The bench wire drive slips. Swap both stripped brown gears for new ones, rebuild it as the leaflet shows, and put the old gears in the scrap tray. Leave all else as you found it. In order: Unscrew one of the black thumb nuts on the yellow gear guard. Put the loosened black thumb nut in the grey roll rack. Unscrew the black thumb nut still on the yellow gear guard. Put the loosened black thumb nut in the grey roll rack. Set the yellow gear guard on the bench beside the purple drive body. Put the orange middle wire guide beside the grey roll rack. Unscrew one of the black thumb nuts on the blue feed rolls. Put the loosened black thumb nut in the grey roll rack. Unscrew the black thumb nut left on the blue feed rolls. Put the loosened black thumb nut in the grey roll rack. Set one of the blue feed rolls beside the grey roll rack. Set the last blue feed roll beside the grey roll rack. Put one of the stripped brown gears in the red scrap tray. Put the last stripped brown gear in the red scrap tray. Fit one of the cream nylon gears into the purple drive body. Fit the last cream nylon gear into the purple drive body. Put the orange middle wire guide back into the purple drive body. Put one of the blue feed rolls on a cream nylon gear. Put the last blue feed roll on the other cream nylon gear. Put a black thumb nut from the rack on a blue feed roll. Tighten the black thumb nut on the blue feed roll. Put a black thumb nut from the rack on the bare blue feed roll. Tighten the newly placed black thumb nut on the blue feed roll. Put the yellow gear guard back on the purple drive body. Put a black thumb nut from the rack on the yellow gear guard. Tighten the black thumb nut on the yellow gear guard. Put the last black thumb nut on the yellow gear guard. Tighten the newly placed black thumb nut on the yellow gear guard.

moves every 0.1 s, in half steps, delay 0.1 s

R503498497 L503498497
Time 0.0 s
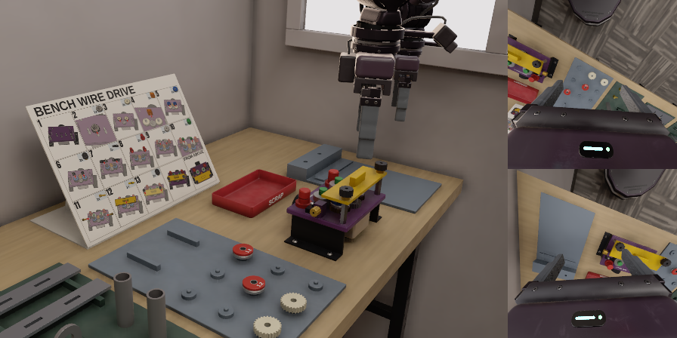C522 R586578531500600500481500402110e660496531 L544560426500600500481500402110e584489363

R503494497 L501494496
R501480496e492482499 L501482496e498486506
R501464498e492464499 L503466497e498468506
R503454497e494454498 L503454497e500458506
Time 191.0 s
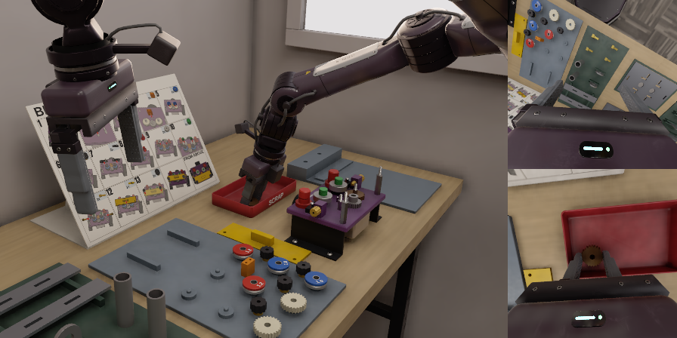C522 R505633526475595518557500582039e582531484 L464562388511599509477511403110e500477321

hold
hold
hold
hold
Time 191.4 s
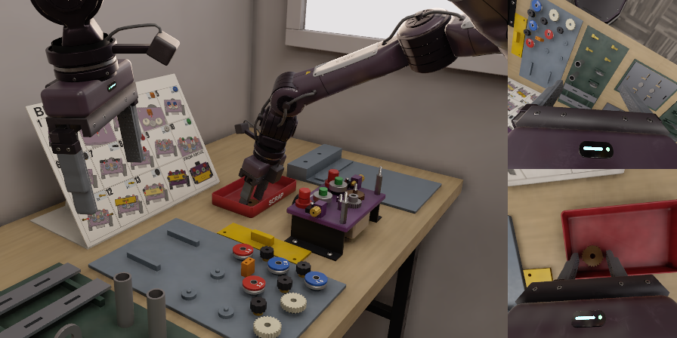C522 R505634526475595518557500582045e582531484 L464562388511599509477511403110e500477321

R505494498
R506478496
R506456496
R512424496498502499500
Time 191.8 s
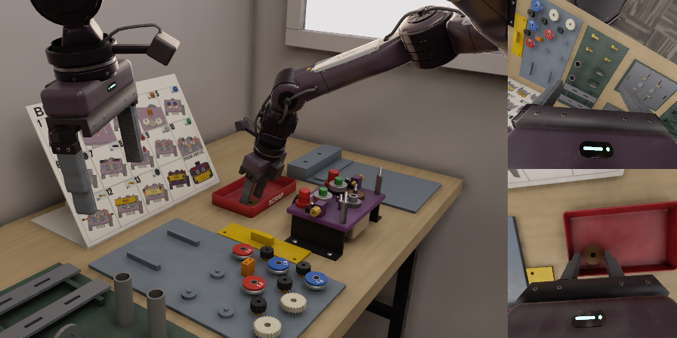C522 R505630526475595518558500582045e583530485 L464562388511599509477511403110e500477321

R520400493496506499500
R543402485493514497500e540436535
R568420475488522493500
R598448466483532489500
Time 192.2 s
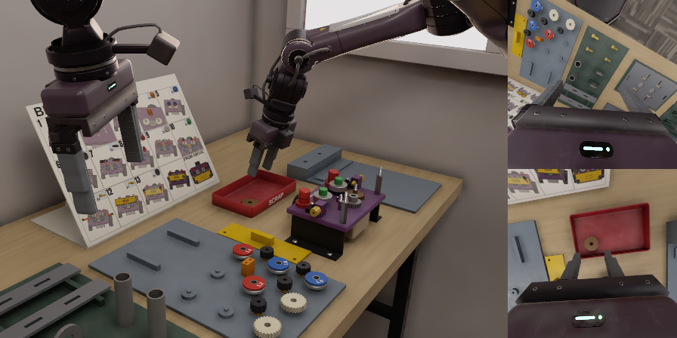C522 R511611523478596516564502577045e593516494 L464562388511599509477512403110e500477321

R618476459479538487500
R630492455480542486500
R634498456483542484500
R630502459484536485500
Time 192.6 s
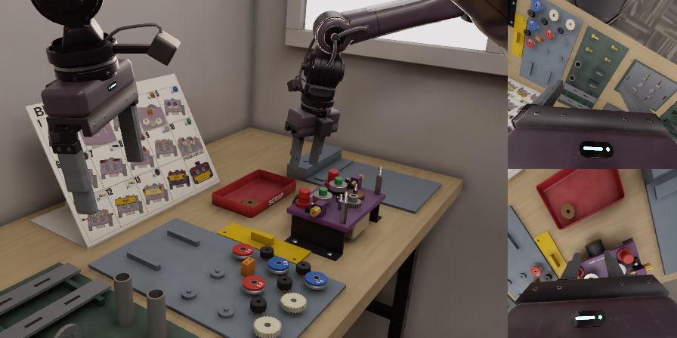C522 R537605515490599507583504555045e611512501 L464562388511599509477511403110e500477321

R621508462488530487500e572498509
R592508468491522490500
R562510475494512493500
R532520485
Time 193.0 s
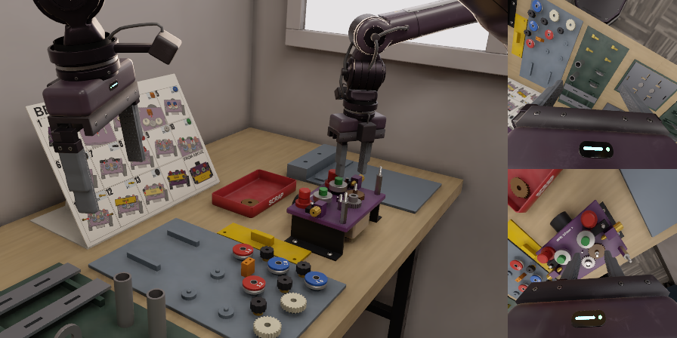C522 R560607508499600501593501537045e629511503 L464562388511599509477511403110e500477321

R511528494499502497500
R503524499
R501514498
R501506496
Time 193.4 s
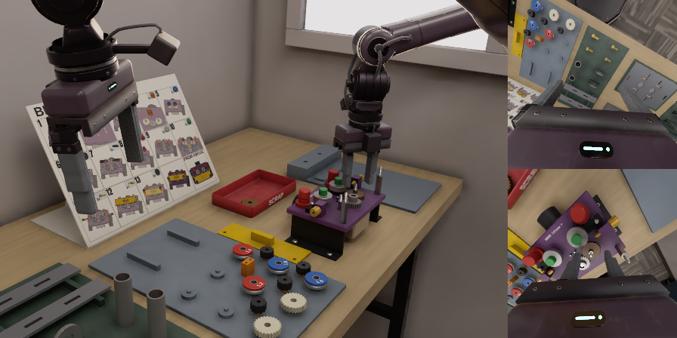C522 R562612507500600500593500536045e630513503 L464562388511599509477511403110e500477321

R501502496
hold
R501500498
hold
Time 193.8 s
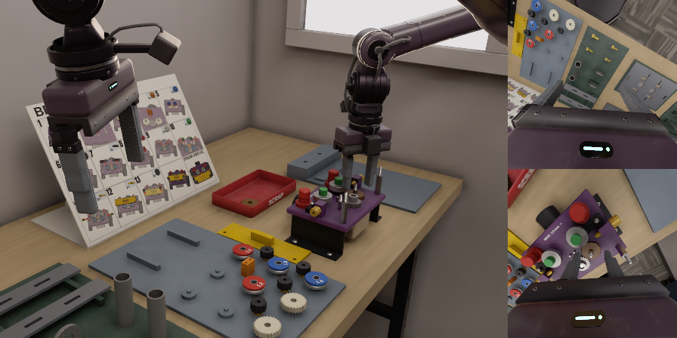C522 R562613506500600500593500536045e630514503 L464562388511599509477511403110e500477321

hold
R501498498
hold
R501498498
R498498499
hold
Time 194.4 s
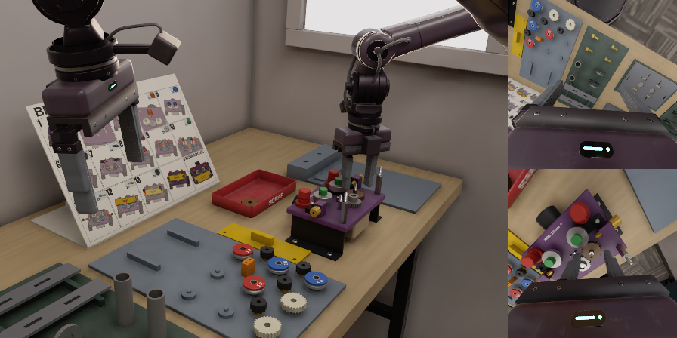C522 R562613506500600500593500536045e630514503 L464562388511599509477511403110e500477321

hold
hold
R503502499
R503506499
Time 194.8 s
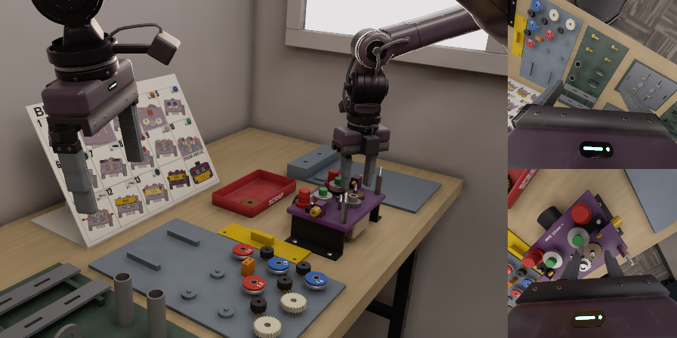C522 R561613506500600500593500536045e629514503 L464562388511599509477511403110e500477321

R503508499
R503508499
R503508499
R501510498
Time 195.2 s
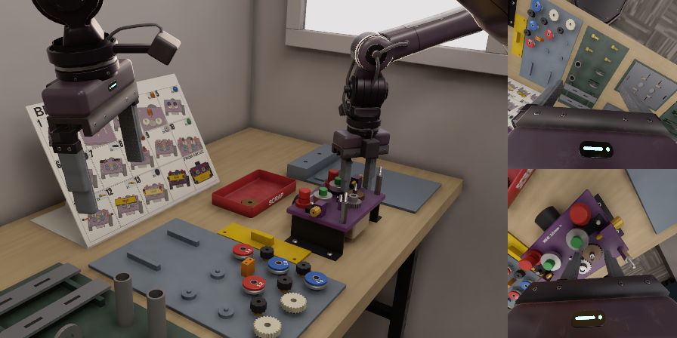C522 R561615507500600500593500536045e629515503 L464562388511599509477511403110e500477321

R501510498
R501508498
R503508499
R503508499
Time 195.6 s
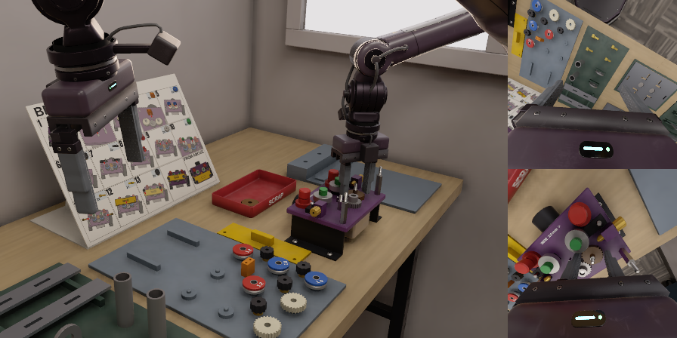C522 R561617507500600500593500536045e628516503 L464562388511599509477511403110e500477321

R503508499
hold
hold
hold
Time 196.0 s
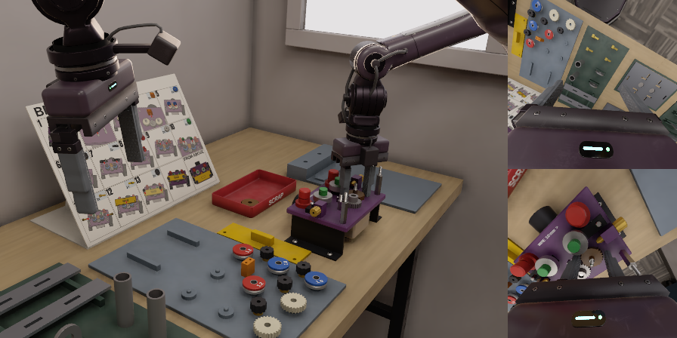C522 R561619507500600500593500536045e628516503 L464562388511599509477511403110e500477321

R501498496500500500488
hold
R501498498
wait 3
R501490498
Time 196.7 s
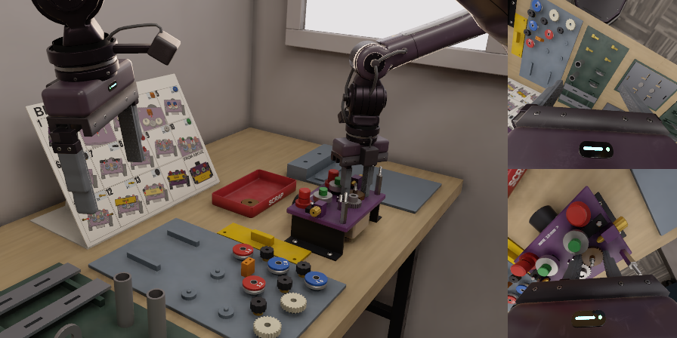C522 R561619507500600500593500536039e628516503 L464562388511599509477511403110e500477321

R500474500
R500454500
R502438501
R498422506502498501500e508470501
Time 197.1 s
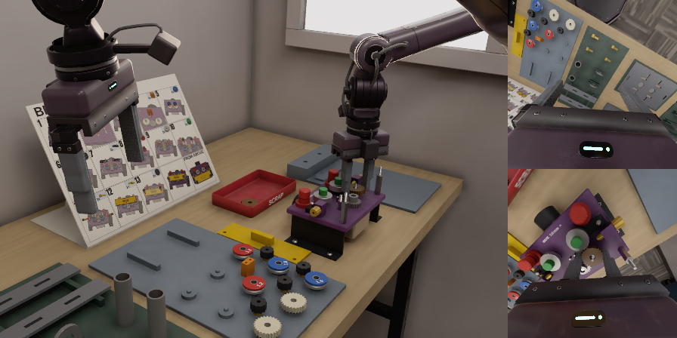C522 R561614507501600500593500536039e629515503 L464562388511599509477511403110e500477321

R488408513502496501500e498456499
R469418524503492503500
R444448532504486506500
R418474545508478507500
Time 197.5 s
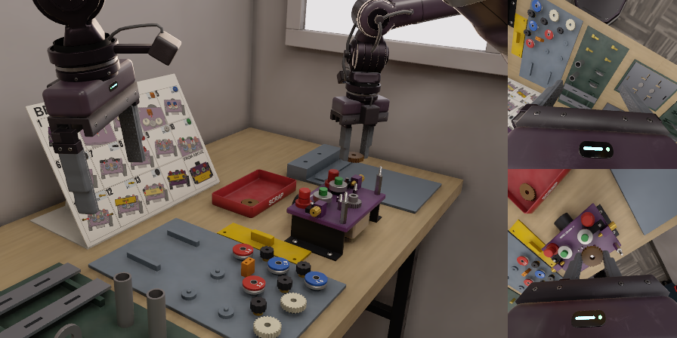C522 R556594511497600502592502540039e627506503 L464562388511599509477511403110e501477321

R398490561511472511500
R388502570513468512500
R388514571514466512500
R396538566516466513500e402520471
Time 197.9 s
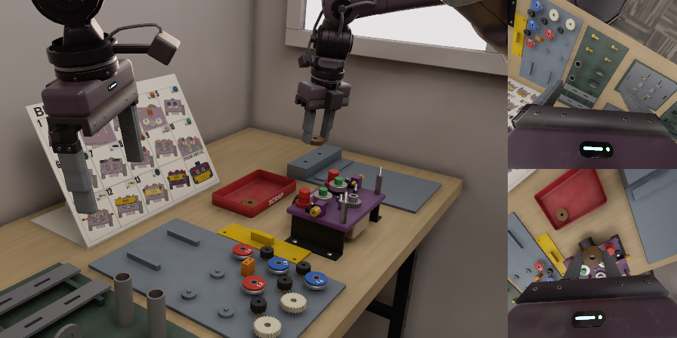C522 R536593523491599507582504557039e613506501 L464562388511599509477511403110e501477321

R410570559518466514500
R432594546517470511500
R460610531515476510500
R482596519512484507500
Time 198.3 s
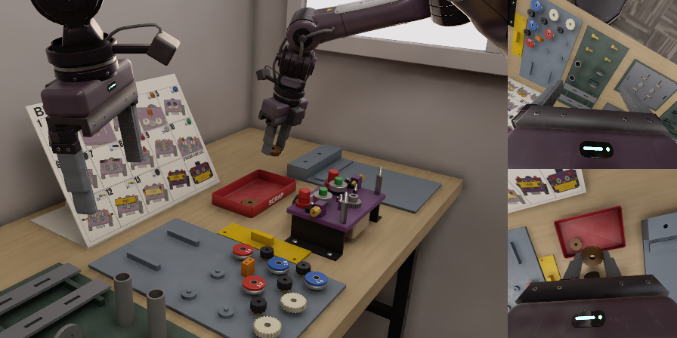C522 R515607536480597514565502576039e593514494 L464562388511599509477511403110e500477321

R497570507507490505500
R503542499505494504500
R506520496
R507508494
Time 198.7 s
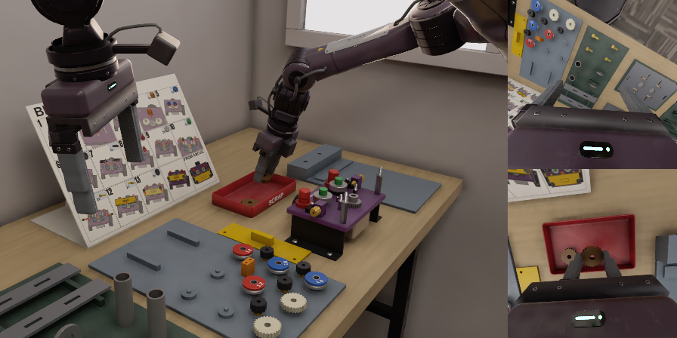C522 R512624539475595518558500582039e589525490 L464562388511599509477511403110e501477321

R506504496
R505502498
R505500498
hold
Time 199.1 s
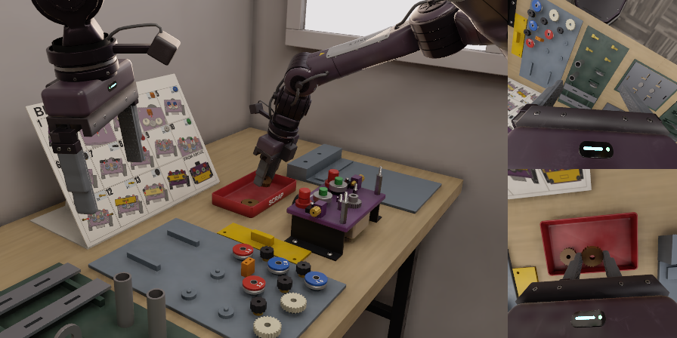C522 R512625538475595518558500582039e589526490 L464562388511599509477511403110e501477321

hold
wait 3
R505496498
hold
hold
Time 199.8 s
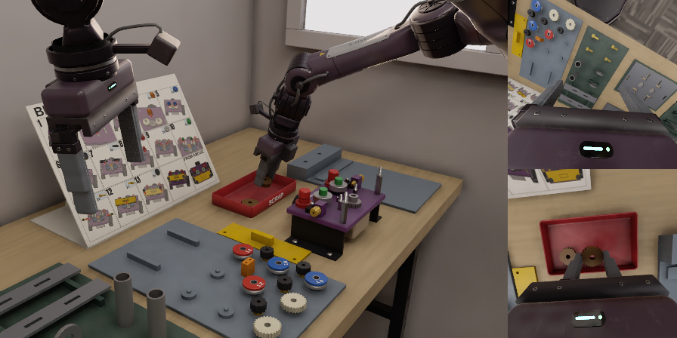C522 R513625538475595518558500582039e589526490 L464562388511599509477511403110e501477321

R506498496
hold
R503500497
R503516497
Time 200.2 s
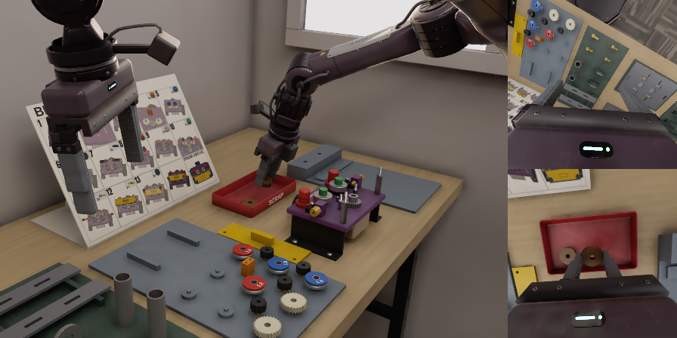C522 R513625538475595518558500582039e590525491 L464562388511599509477511403110e501477321

R504534495
R504534495
R506526496500500500500
R504514495
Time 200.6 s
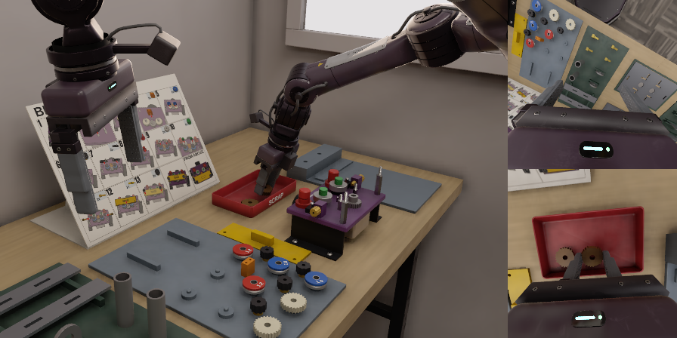C522 R513631538475595518558500582039e587530488 L464562388511599509477511403110e500477321

hold
R505496498
hold
R505498498500500500514
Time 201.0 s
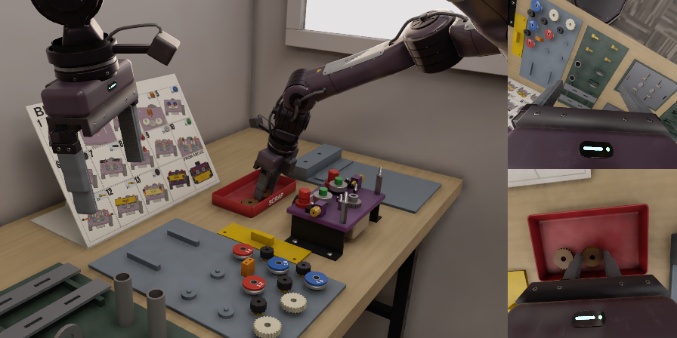C522 R513633538475595518558500582039e586532486 L464562388511599509477511403110e501477321

R506498496500500500508
hold
hold
hold
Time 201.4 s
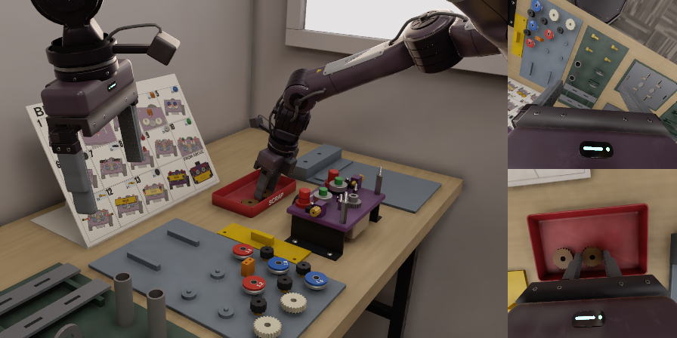C522 R513634538475595518558500582047e586532487 L464562388511599509477511403110e501477321

hold
R503494497
R504478495
R505458493
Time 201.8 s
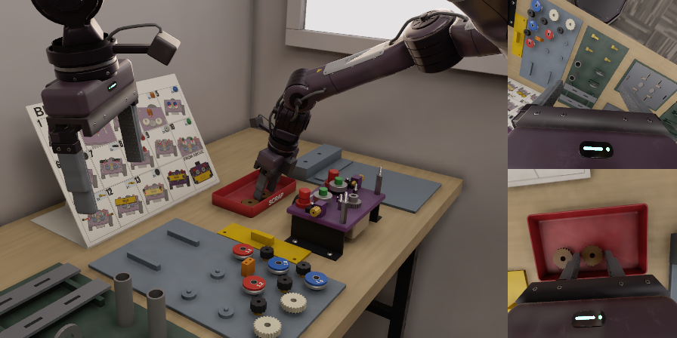C522 R513633538475595518558500582047e586532487 L464562388511599509477511403110e501477321

R507430488
R508408475498500499500
R510406444497500497500
R510420409
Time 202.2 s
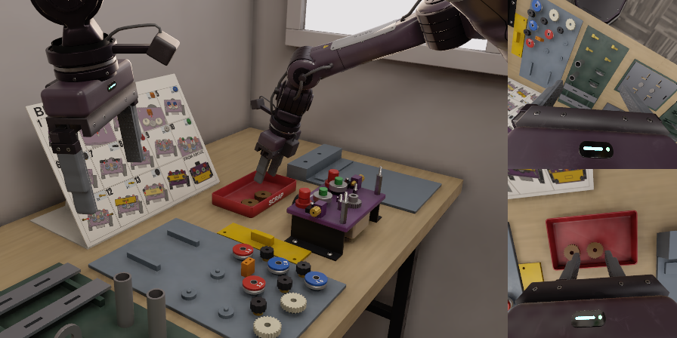C522 R513619535475595518558500582047e593521494 L464562388511599509477511403110e501477321

R511444386496500494500
R512468373495500491500e499474502
R511486364493500491500e485486494
R510500362493500491500e471498486 Le498498510
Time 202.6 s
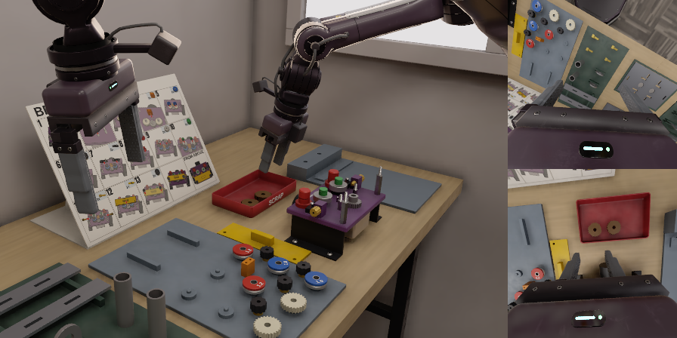C522 R515606512478596515558500582047e600511497 L464562388511599509477511403110e500477321

R508506361492500488500
R509504364492500488500
R516502364492500488500
R519502366492500488500
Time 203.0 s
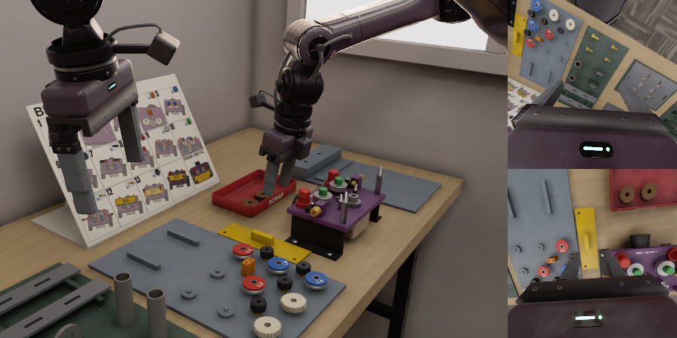C522 R517606482486598510558500582047e593511494 L464562388511599509477511403110e501476321

R519502372491500490500
R518506378491500490500
R518522378493500491500e446520457
R517540377495498491500e442528447
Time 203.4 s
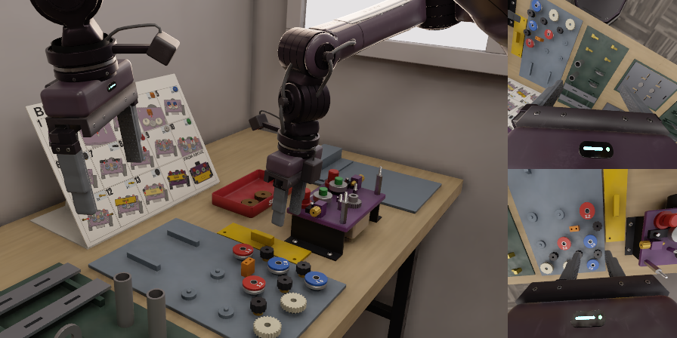C522 R521607453494600504558500582047e583514488 L464562388511599509477512403110e500476321

R513560397496498494500
R508570426495500496500
R507564460
R506548485
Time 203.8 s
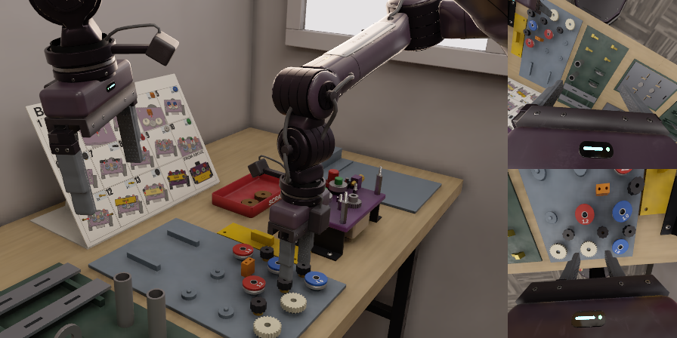C522 R523620430500600501557499582047e573523477 L463562387511599509477512403110e500476321

R504528500
R503512503
R502506501
hold
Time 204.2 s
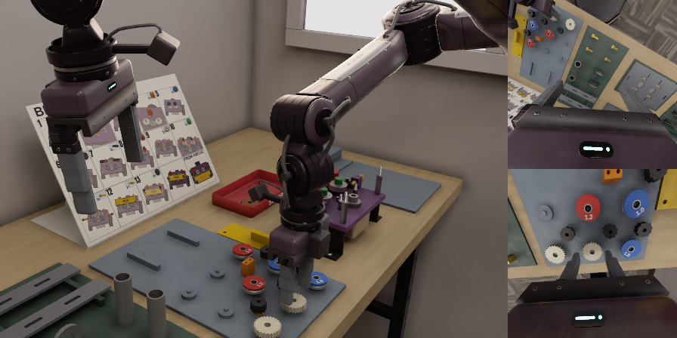C522 R523628429500600500557500582047e572527474 L464562388511599509477511403110e500476321

hold
hold
hold
hold
R502500501
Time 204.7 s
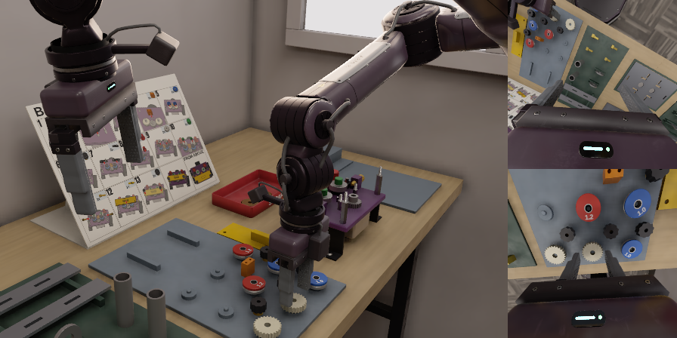C522 R523628428500600500557500582047e572527474 L464562388511599509477512403110e500476321

R502504501500494500500
R502510501500484500500
R502514501500484500500
R502516501
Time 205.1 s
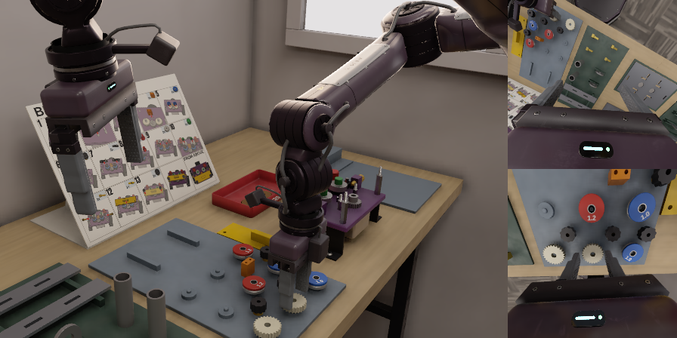C522 R523630428500600500551500586047e572528474 L464562388511599509477512403110e500476321

R502514501
hold
R504502500500500500500
hold
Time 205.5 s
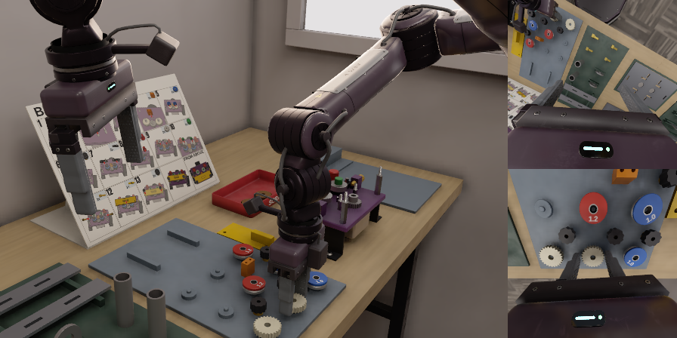C522 R523632428500600500550500587047e571529473 L464562388511599509477512403110e500476321

hold
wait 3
R502500505
hold
hold
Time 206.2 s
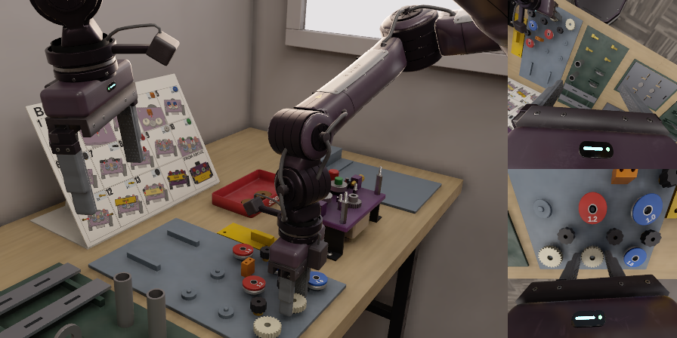C522 R523633429500600500550500587047e571529473 L464562388511599509477512403110e500476321

hold
R503498499500500500486
hold
R502498501
hold
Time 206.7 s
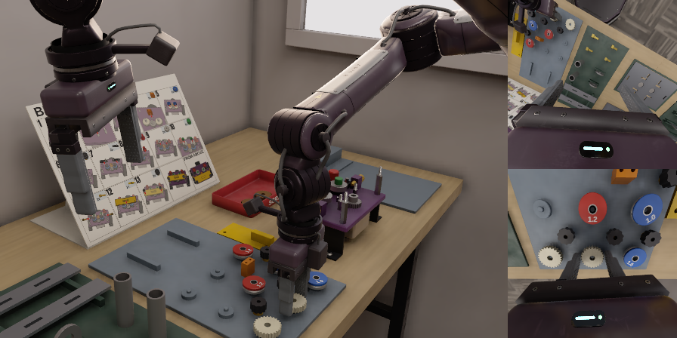C522 R523633429500600500550500587046e571529473 L464562388511599509477512403110e500476321

hold
hold
R504490500
R503476499
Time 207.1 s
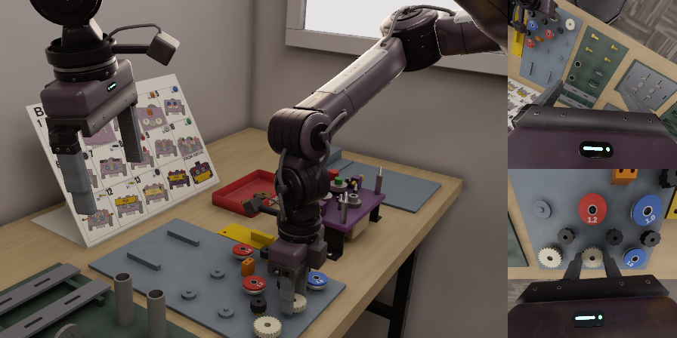C522 R523632429500600500550500587039e571529473 L464562388511599509477512403110e500476321

R504452501
R506424507500498500500
R513406522500494500500
R523400544500490500500e526414538 Le498502510
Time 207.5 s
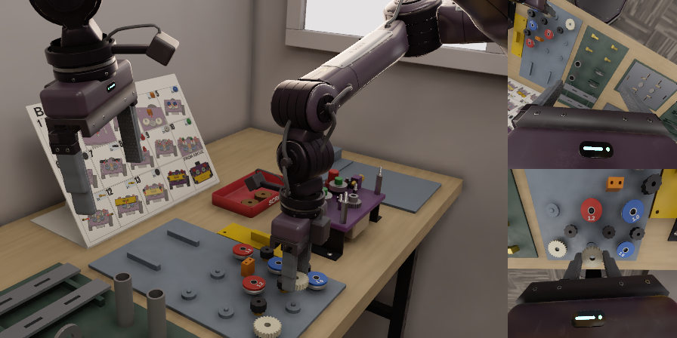C522 R524617431500600500548500588039e574521478 L463562388511599509477512403110e500476321

R535410568498486499500e541392544
R542428588499480497500e560414550
R546450600501476498500e571450550
R548470605500474500500e580470549
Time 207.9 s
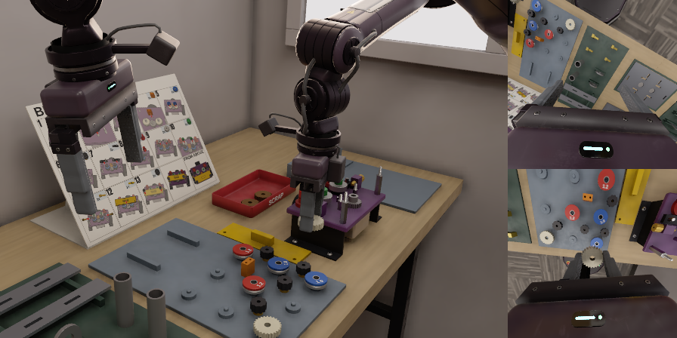C522 R531601446500600500537500593039e582504487 L464562388511599509477512403110e501476321

R551486609500472500500e582478543
R556500613501470498500
R556504613500474500500
R553502610500478500500
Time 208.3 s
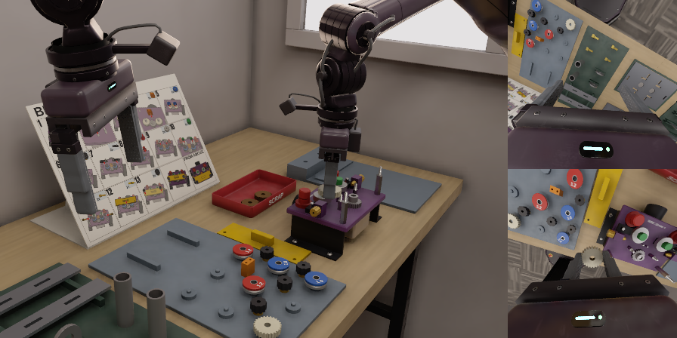C522 R543599474500600500514500599039e607499499 L464562388511599509477512403110e501476321

R546510596501482498500
R534522576500486500500
R521532549502490501500
R511536522
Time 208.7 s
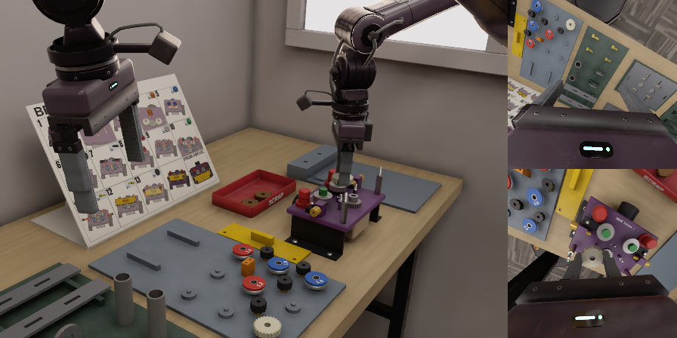C522 R551603491500600499504501600039e616500501 L464562388511599509477511403110e501476321

R503528503
R501516498500498500500
R503508499
R503504499
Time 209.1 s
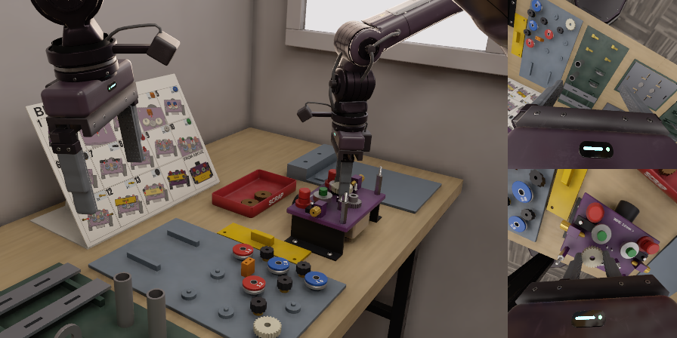C522 R551609492500600500501500600039e616503501 L464562388511599509477511403110e501476321

R503502499
hold
hold
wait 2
R501498498
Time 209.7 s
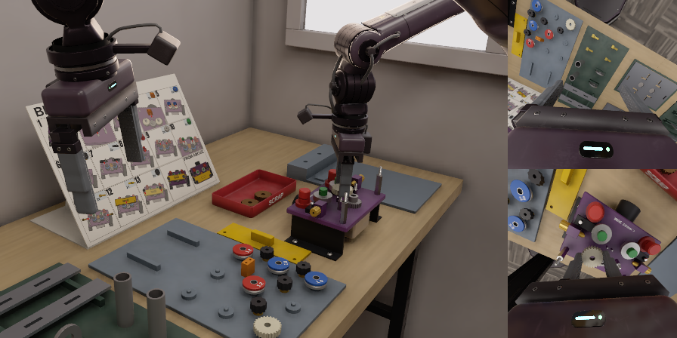C522 R551609492500600500502500600039e616503502 L464562388511599509477511403110e501476321

R501498496
R501498496
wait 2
R501500498
R501504498
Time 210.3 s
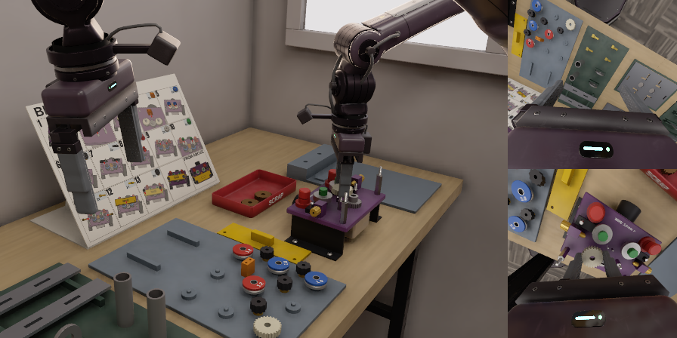C522 R551609492500600500502500600039e615503501 L464562388511599509477511403110e501476321

R501508498
R503508499
R503508499
R503510499
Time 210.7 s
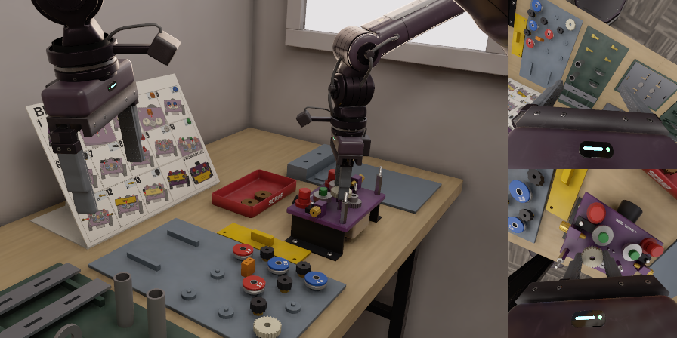C522 R551611492500600500502500600039e615504501 L464562388511599509477511403110e501476321

R503510497
R503510497
R501510498
R501510498
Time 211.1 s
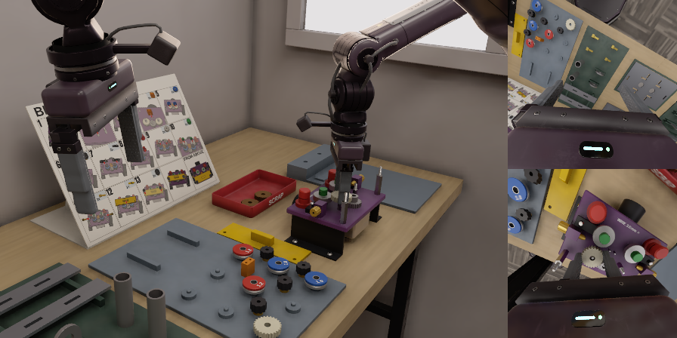C522 R551614492500600500502500600039e614505501 L464562388511599509477511403110e501476321

R503510499
R503510499
R503510497
R503510497
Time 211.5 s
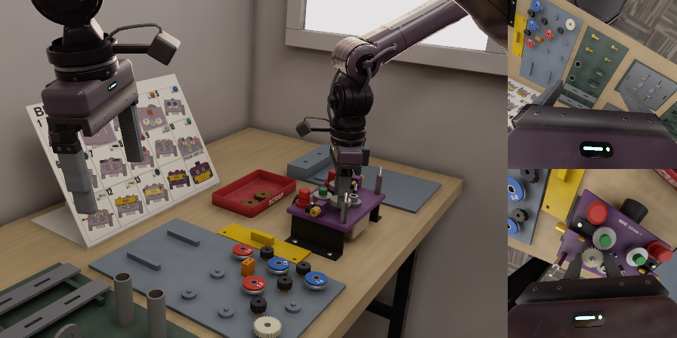C522 R551616492500600500502500600039e613507501 L464562388511599509477511403110e501476321

R503510497
R503510497
R503506497
hold
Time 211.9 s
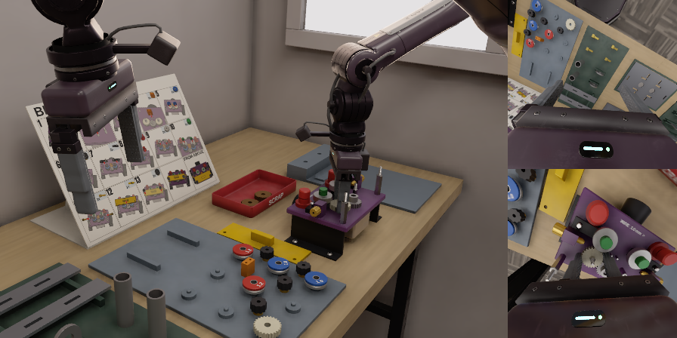C522 R551619492500600500502500600039e613508501 L464562388511599509477511403110e501476321

hold
R503500497500500500514
R503500497500500500508
hold
R503498499
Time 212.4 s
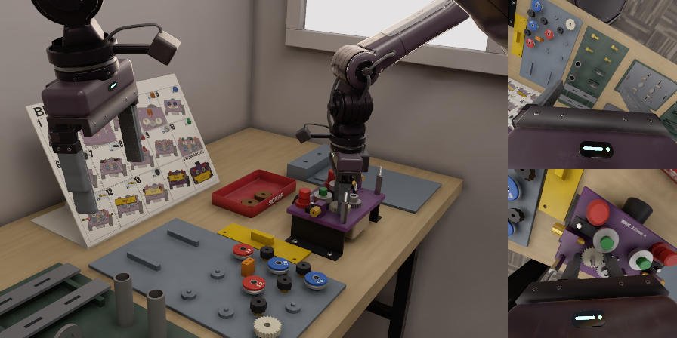C522 R551619491500600500502500600051e613508501 L464562388511599509477511403110e501476321

hold
hold
R502496501
R503484499
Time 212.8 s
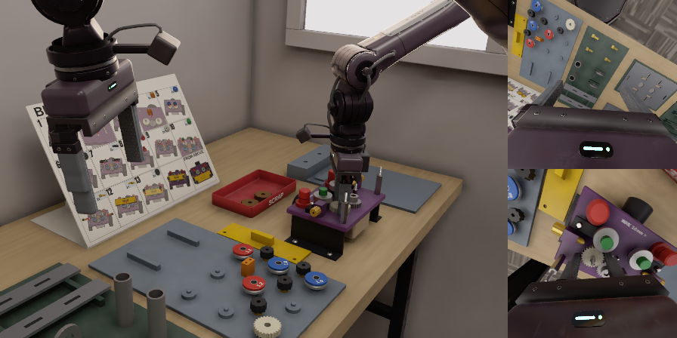C522 R551619492500600500502500600047e613508501 L464562388511599509477511403110e501476321

R501466498
R501444498
R499428497500502500500
R492436482
